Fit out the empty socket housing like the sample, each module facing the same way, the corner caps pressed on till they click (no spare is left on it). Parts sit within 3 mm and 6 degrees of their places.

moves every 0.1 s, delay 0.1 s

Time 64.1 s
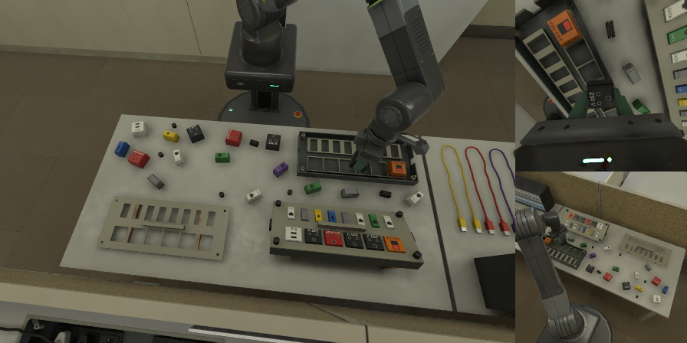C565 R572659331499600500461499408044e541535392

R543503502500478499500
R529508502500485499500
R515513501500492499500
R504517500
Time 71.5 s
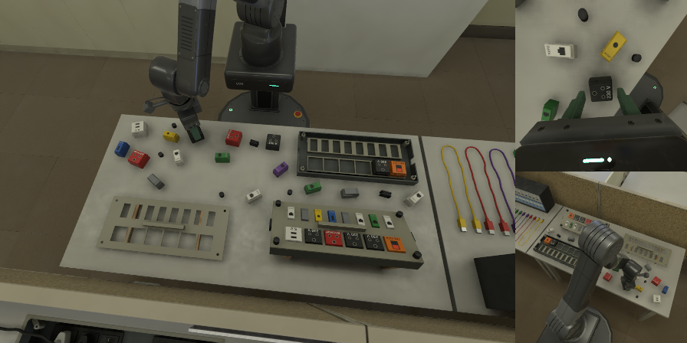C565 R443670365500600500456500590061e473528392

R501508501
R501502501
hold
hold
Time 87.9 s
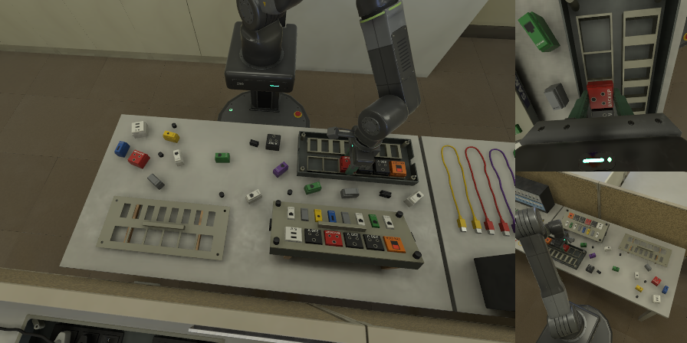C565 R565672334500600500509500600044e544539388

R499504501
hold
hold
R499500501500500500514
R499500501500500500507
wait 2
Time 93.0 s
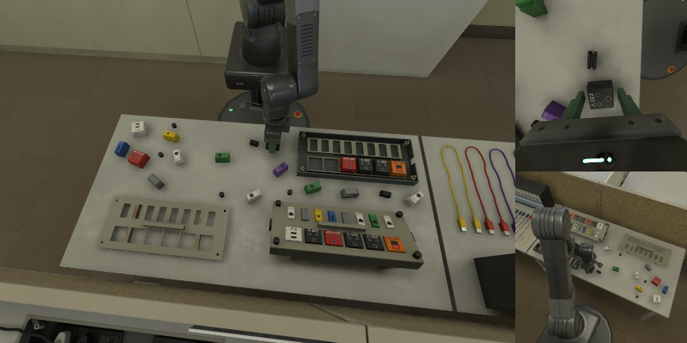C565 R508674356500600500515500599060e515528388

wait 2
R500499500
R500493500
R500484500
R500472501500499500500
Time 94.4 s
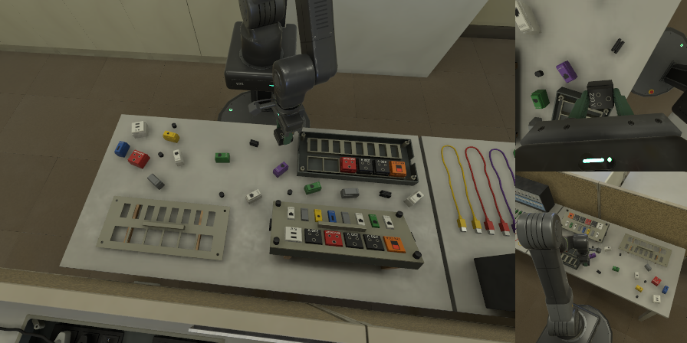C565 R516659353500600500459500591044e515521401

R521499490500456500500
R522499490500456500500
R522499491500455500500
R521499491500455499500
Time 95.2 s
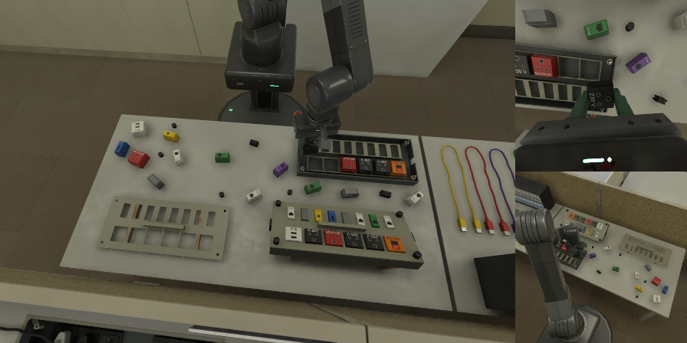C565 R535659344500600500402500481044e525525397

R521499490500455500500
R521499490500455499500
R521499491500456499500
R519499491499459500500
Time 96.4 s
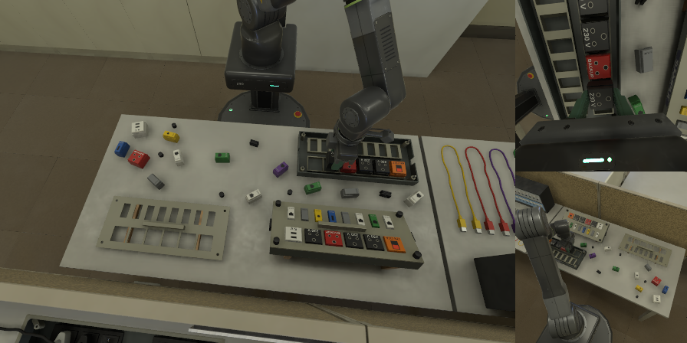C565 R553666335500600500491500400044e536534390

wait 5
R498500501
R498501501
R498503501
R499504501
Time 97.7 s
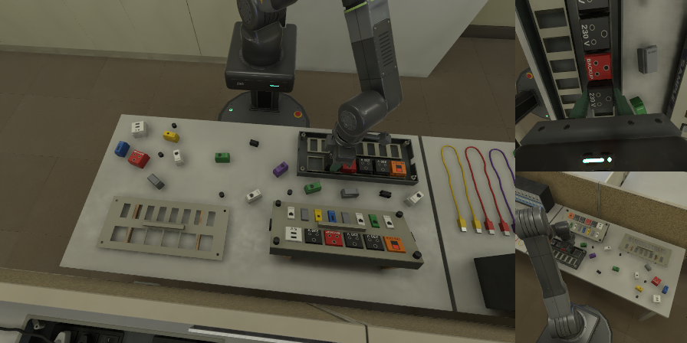C565 R552669335500600500491500400044e537535388

R499505501
R499505501
R499505501
R499504501
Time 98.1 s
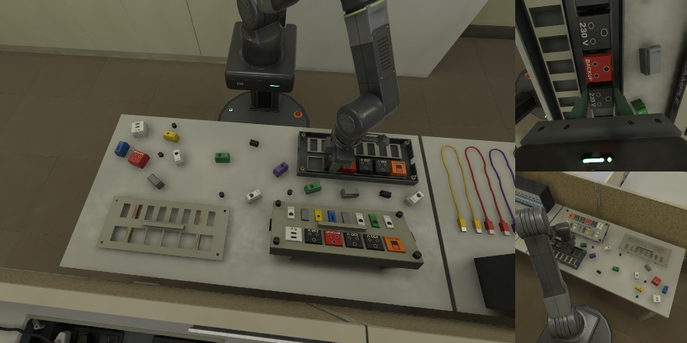C565 R552671335500600500490500400044e538537387

R499503501
hold
R499500501
hold
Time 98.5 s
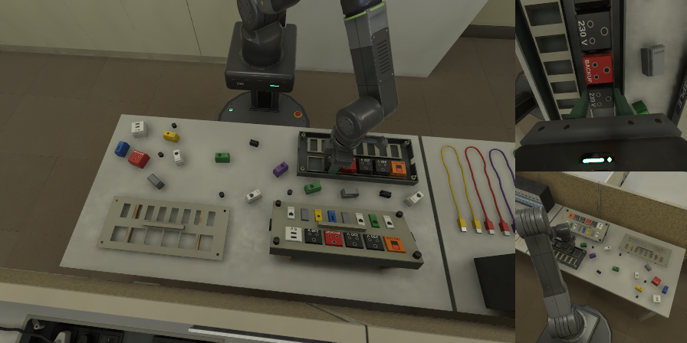C565 R552673335500600500490500400044e538538386

hold
R499500501500500500514
R499500501500500500507
hold
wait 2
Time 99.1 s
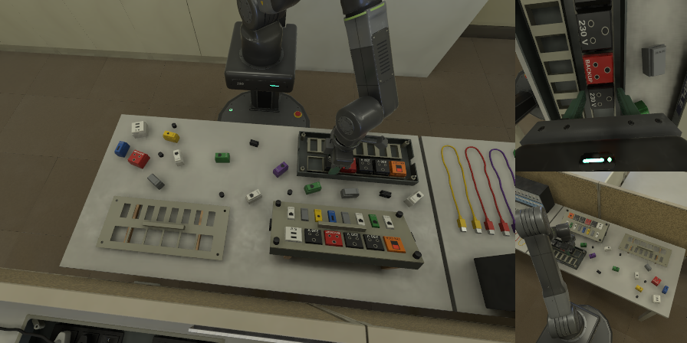C565 R552673336500600500490500400058e538538386

hold
R499496501
R499489501
R498481501
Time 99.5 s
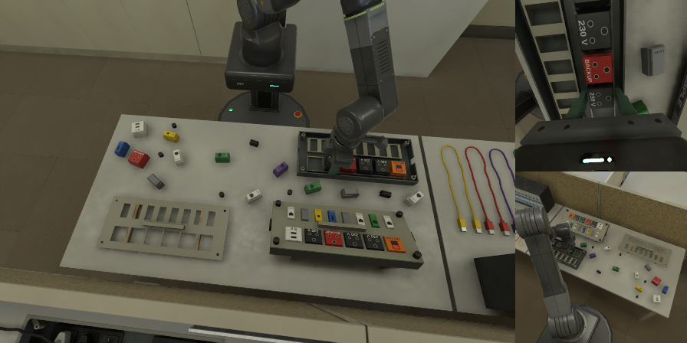C565 R552672335500600500490500400051e538538386

R495475502500502500500
R488477504500505500500
R477486506500511500500
R463495509500518500500
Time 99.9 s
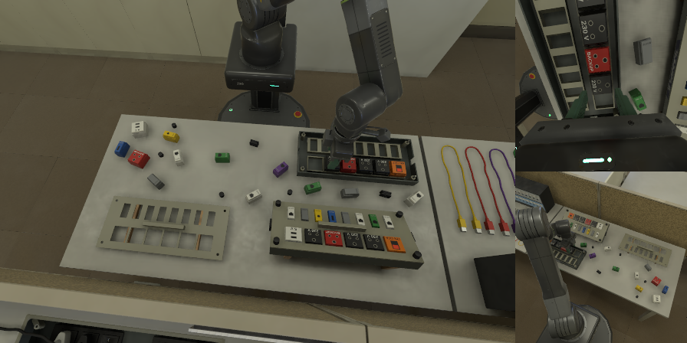C565 R549663336500600500485500401051e534532391

R450499512500526500500
R440499514500530500500
R436500515500532500500
R436500516500533500500
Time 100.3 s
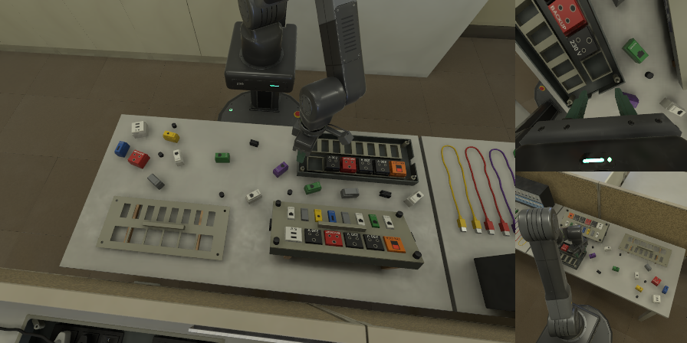C565 R526663341501600500448501414051e523528392

R436499515500533500500
R435499515500532501500
R435499515500532501500
R436500515500532501500
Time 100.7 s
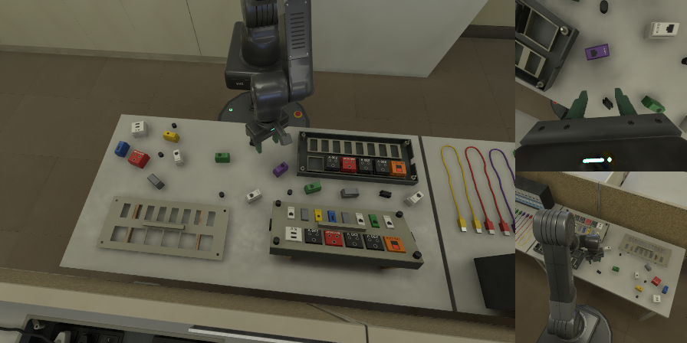C565 R499663347501600500414501449051e509524393

R435500516500533501500
R435500515500533501500
R435499515500533501500
R435499515500532501500
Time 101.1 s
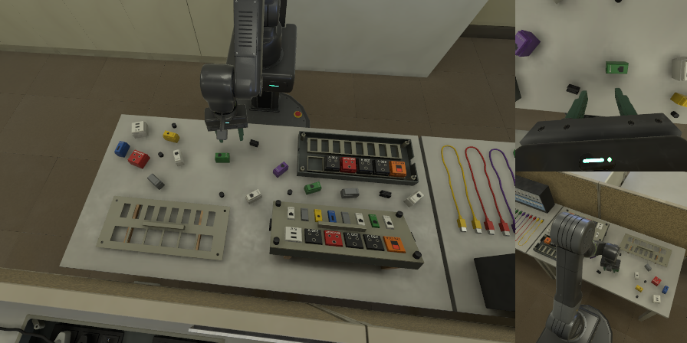C565 R471663354501600500400501496051e494523394

R435500515500532501500
R436500515501533501500
R436500515501533501500
R435500515500532501500
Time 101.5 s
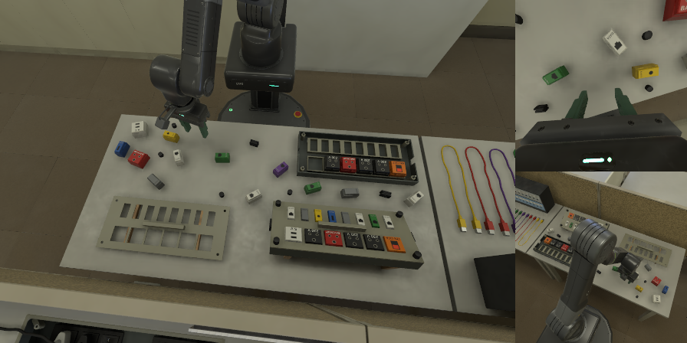C565 R444663360501600500410501544051e478525395

R435500515500532501500
R435499515500533501500
R435499514500533501500
R438500514501531500500
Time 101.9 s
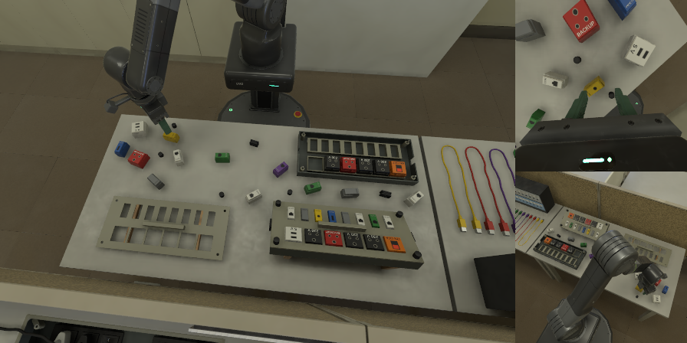C565 R416663366501600499441501581051e462528397

R445500513501527500500
R456501510500522501500
R470504507500515501500
R483506504500509501500
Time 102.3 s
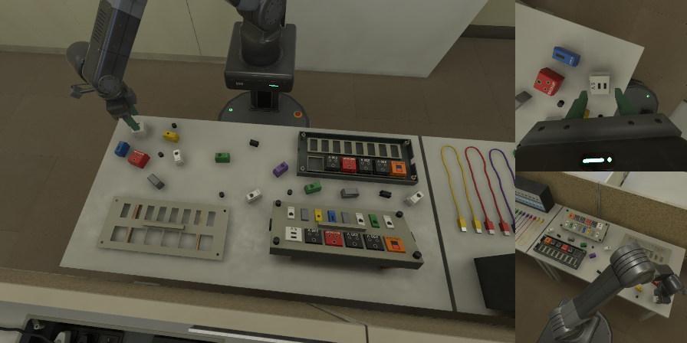C565 R394664371501600500475501597051e448534399

R493504502500504501500
hold
R501499500
hold
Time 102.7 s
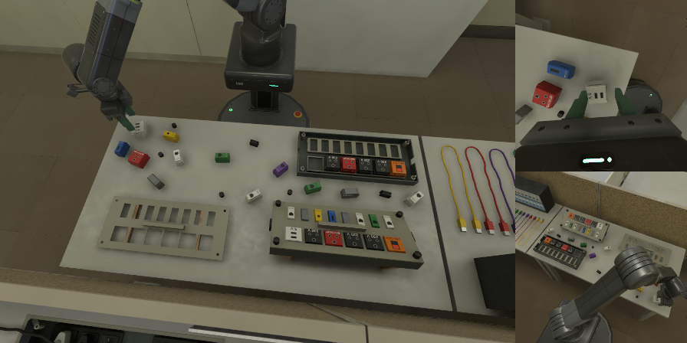C565 R391665372500600500480500598051e445536399

hold
hold
R502499500
hold
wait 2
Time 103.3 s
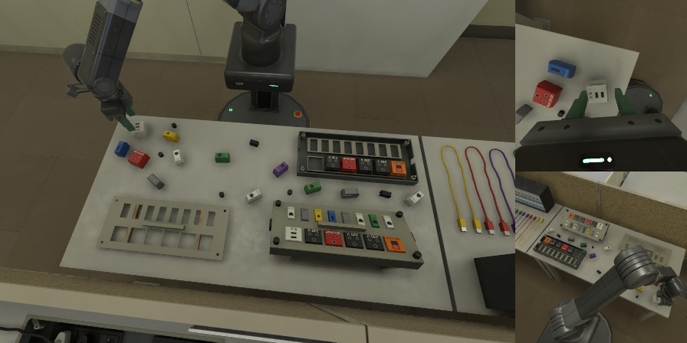C565 R391665371500600500480500598051e445536399

R506500498500500500510
R510501496
R509509496500499500500
R505517498
R502519500
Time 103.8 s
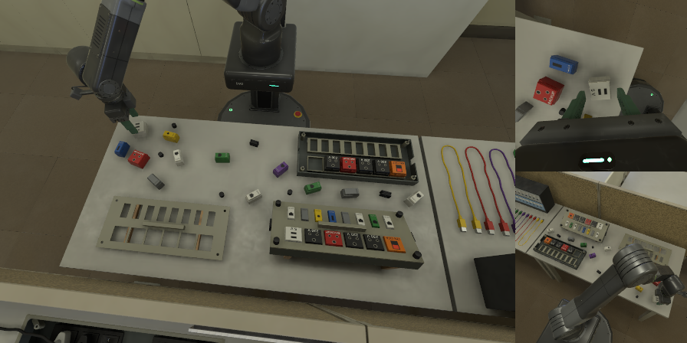C565 R394667370500600500480500598061e446537397

R501516500
R501509501
hold
R501499501
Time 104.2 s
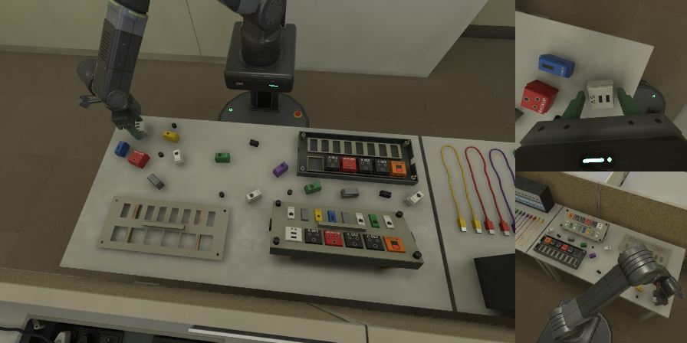C565 R394674370500600500479500598061e443540394

hold
R501499500500500501471
hold
R501499501500500500500
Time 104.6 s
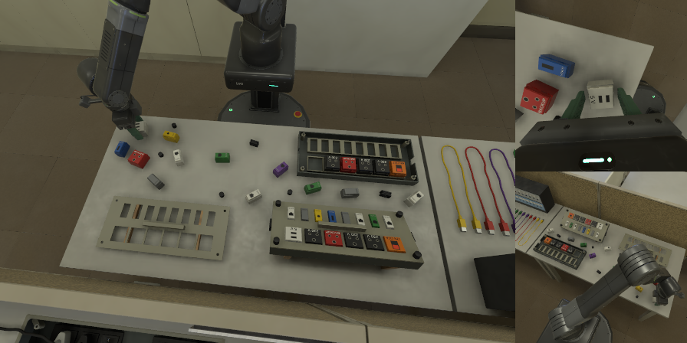C565 R394674370500600500479500598061e443540394

hold
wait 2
R501498501
R501492501
R501484500
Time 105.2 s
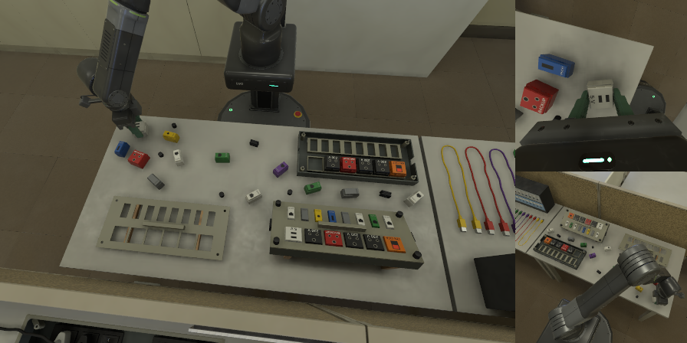C565 R394674370500600500479500598044e443540394

R502472500
R505465499500498500500
R514471498500492500500
R526483495500486500500
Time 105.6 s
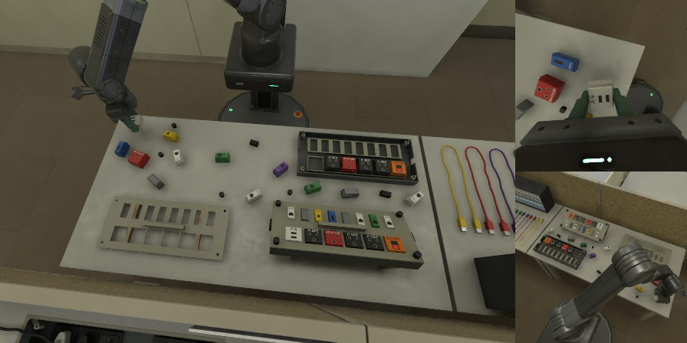C565 R395663370500600500478500598044e448534399

R542492491500478500500
R553497488500471500500
R561499486500466500500
R564500485500464500500
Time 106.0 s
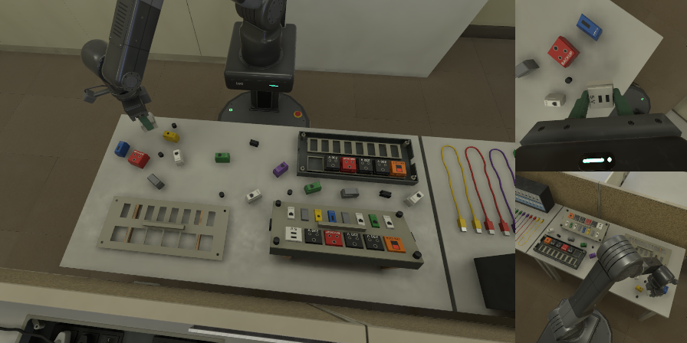C565 R411659366500600500449500586044e459528399

R565499486500464499500
R565499486500464499500
R564500485500465500500
R565500485500465500500
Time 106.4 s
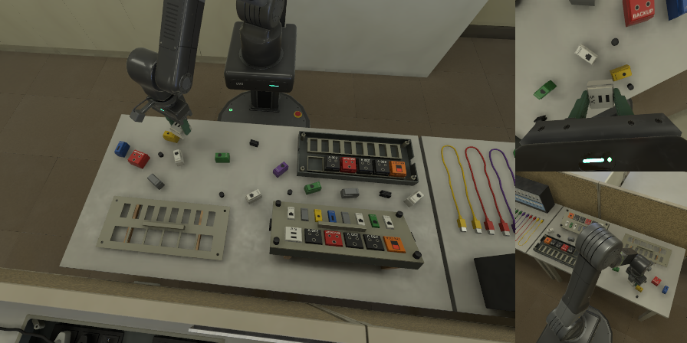C565 R439659360499600500412499548044e475524398

R565499485500464499500
R565499486500464499500
R565500485500464499500
R565500485500464499500
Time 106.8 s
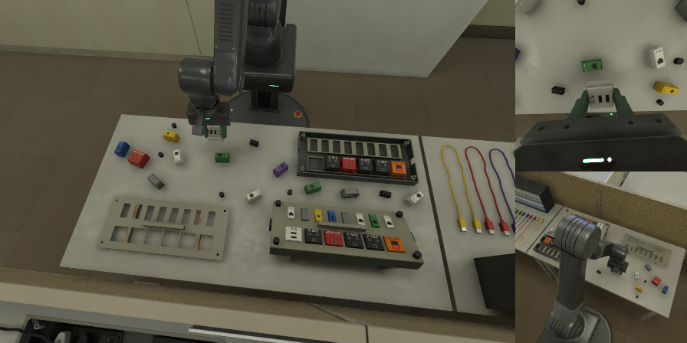C565 R467659353499600500400499496044e490522397

R564500485500464499500
R564500485500464499500
R565500484500464499500
R565500484500464499500
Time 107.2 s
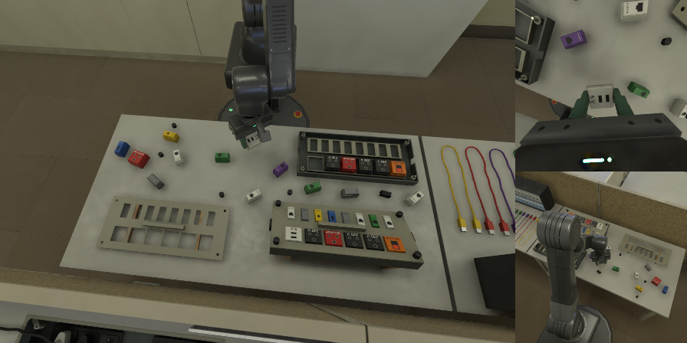C565 R494659347499600500416499445044e505522395

R565500484500464499500
R564499485500465499500
R559499486500467499500
R552500487500471499500
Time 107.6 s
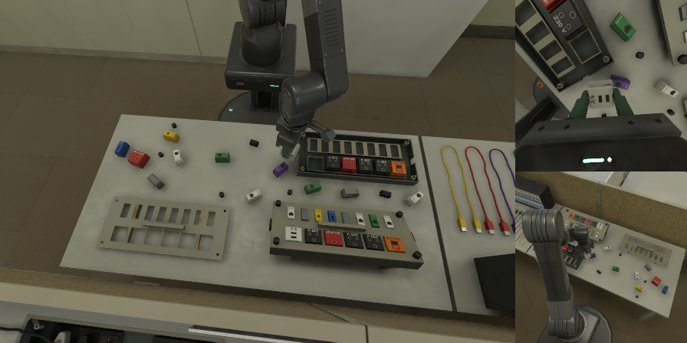C565 R522659341499600500456500410044e519525394

R539505490500478499500
R525510494500486499500
R512515497500493499500
R503516499
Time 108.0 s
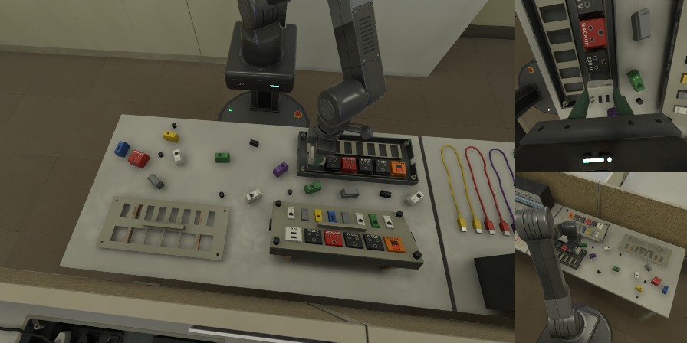C565 R540662336499600500488500401044e528530392

R500510500
R499503501
hold
R499499501
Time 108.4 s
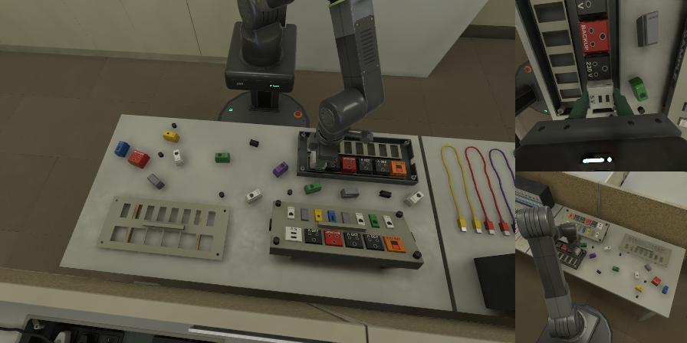C565 R541667336500600501490501400044e530532388

hold
hold
R499499501
R498499501
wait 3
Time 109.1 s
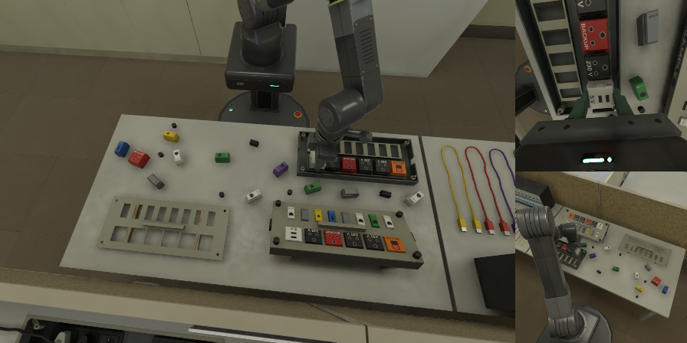C565 R540667336500600501490501400044e530532388

R499500501
R499502502499500500500
R499504502
R499505502
R499505501
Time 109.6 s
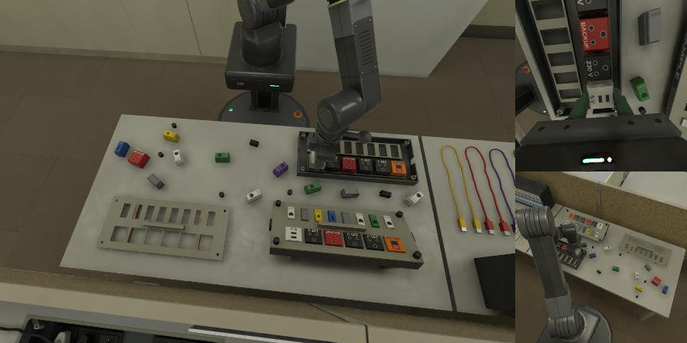C565 R540668336500600500490500400044e530533388

R499505501
R499505501
R499505501
R499504501
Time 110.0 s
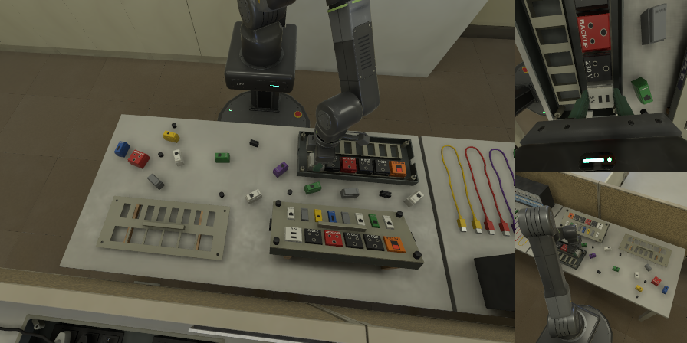C565 R540671337500600500490500400044e531534387

R499504501
R500505501
R500504501
hold
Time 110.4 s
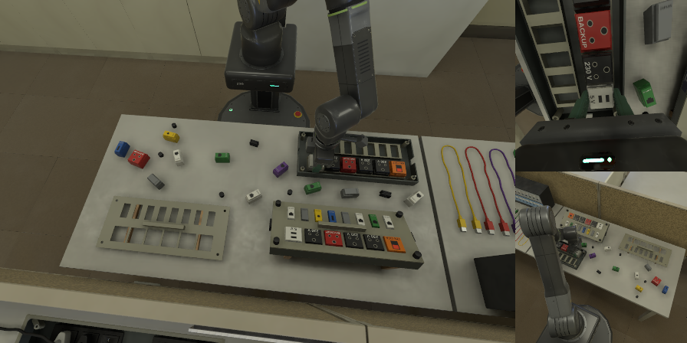C565 R540673337500600500490500400044e532535385

hold
R499501501500500500514
R499500501500500500507
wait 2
R499498500
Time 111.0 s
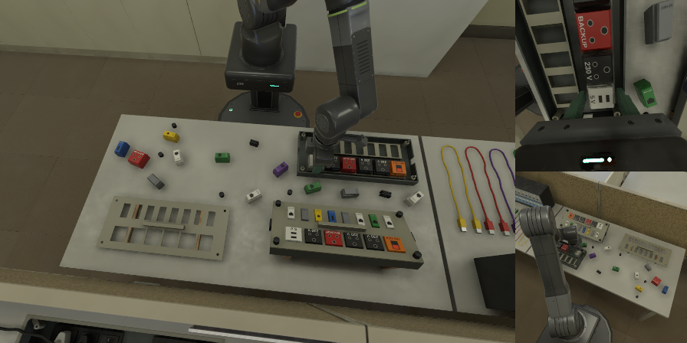C565 R540673337500600500490500400054e532536385

R500492500
R499483501
R497472500499501500500
R493468498499504500500
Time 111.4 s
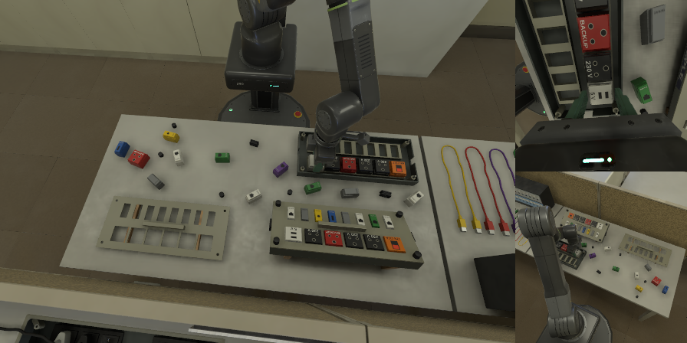C565 R540668337500600500490500400051e531534387

R483475492500510500500
R471486485500516500500
R458495478500523500500
R449498473500528500500
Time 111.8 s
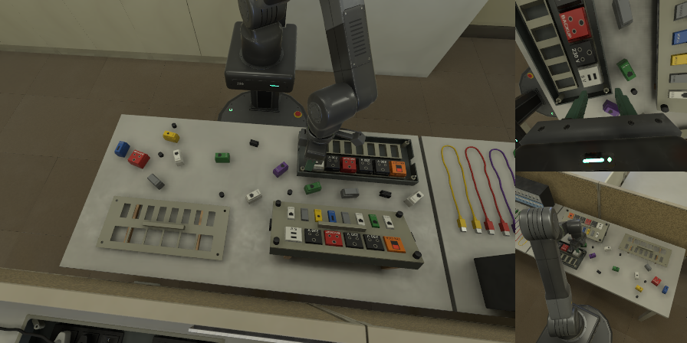C565 R531659332500600499472499404051e524529391

R444500470500531500500
R443499470500532500500
R446499471500531500500
R451500474500528500500
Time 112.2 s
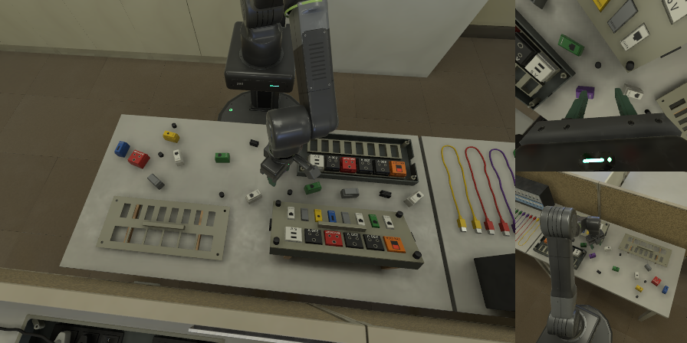C565 R507659318500600500432500426051e513532382

R462502480500521500500
R474506487499514501500
R486512494499508501500
R495515498
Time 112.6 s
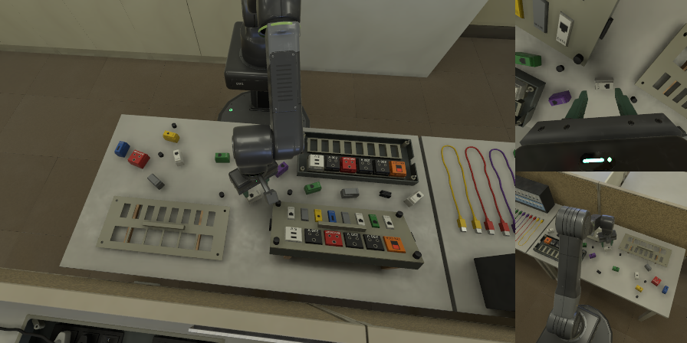C565 R493661310500600500414500449051e504536376

R499510500
hold
hold
hold
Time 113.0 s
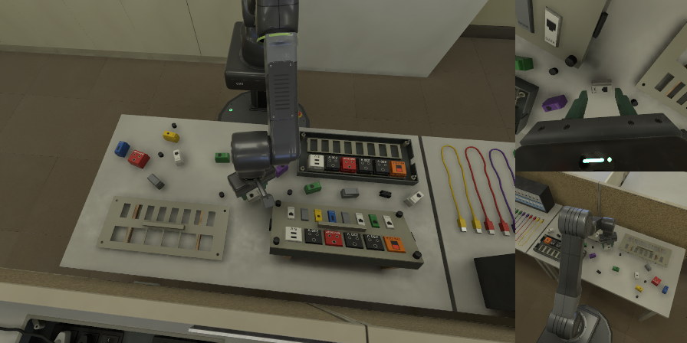C565 R492665310500600500414500449051e504539373

R500506499500502500510
R500513499500504500500
R500517499
R500516500500501500500
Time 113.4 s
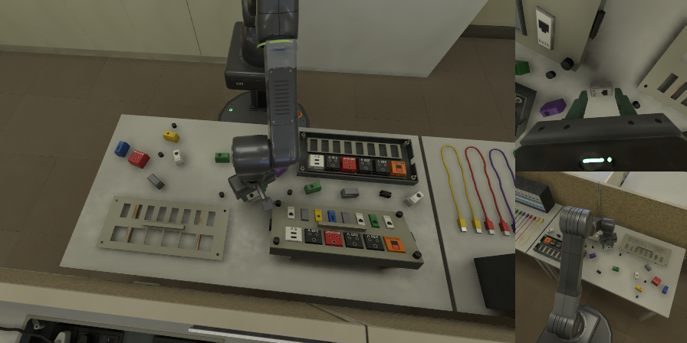C565 R492669309500600500412500452051e504540371

R500512501
R500507501
R499503501
hold
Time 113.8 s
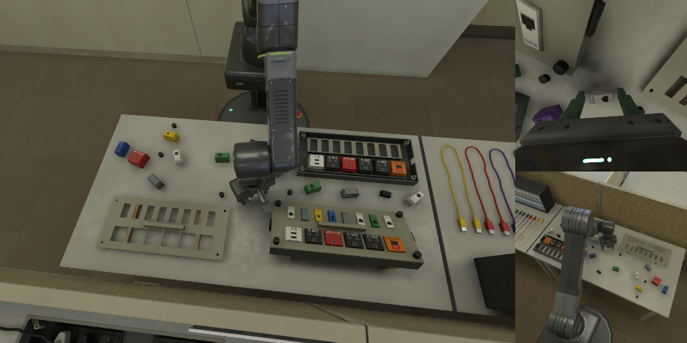C565 R492674309500600500412500453061e504544368

hold
hold
R500499501500500500471
hold
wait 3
